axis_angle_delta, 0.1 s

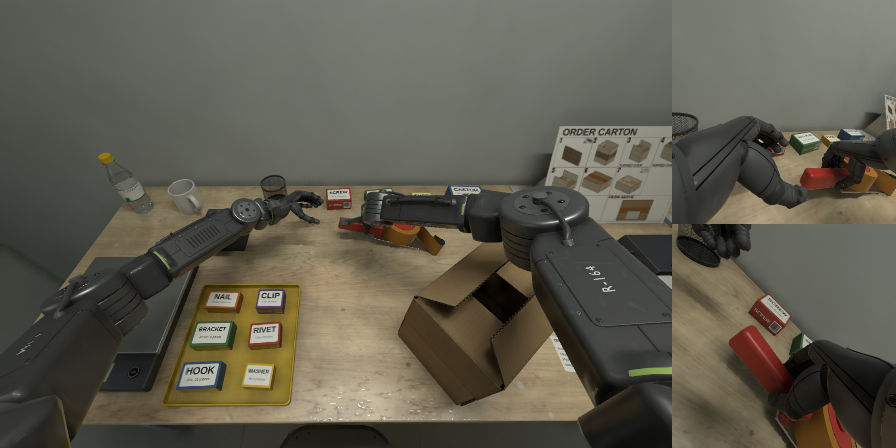R 641 -90 942, 0 -3 -100, 100 1 0, 16, tips 14 25 104, 18 54 106, 4 54 105, -10 53 102, -22 53 92. L 638 51 1017, -2 -85 -53, -99 8 -9, 55, tips 13 -6 104, 18 -73 105, 3 -73 105, -11 -74 103, -24 -75 92. Base. Head 0 49. Camera 135 0 1539, 66 0 -75, 0 -100 0

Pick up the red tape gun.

right position: 0.0 0.0 0.1; rotation: -0.71 -0.70 0.06 0.3; gripper: 0.1; thumb: 0.0 2.9 -1.3; index: -0.1 -1.9 -0.8; middle: 0.0 -0.8 -0.4; ring: 0.0 -0.5 -0.2; little: 0.1 -0.2 0.0
left position: 0.5 -2.0 -2.0; rotation: -0.70 0.60 0.38 10.0; gripper: 5.5; thumb: 0.0 0.0 0.0; index: 0.0 0.0 0.0; middle: 0.0 0.0 0.0; little: 0.0 0.0 0.0
base: 0.0 0.0 0.0
head: -0.1 0.0
